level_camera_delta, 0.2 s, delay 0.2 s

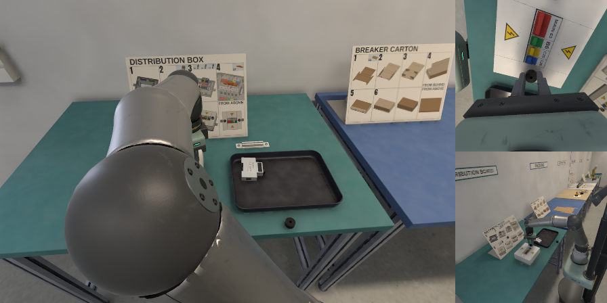R -98 449 429, 0 100 -1, -42 1 91, 23. Base. Camera 547, 0 69 72, 100 0 0

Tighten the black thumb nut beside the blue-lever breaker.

R501500500500603499492 B500500500
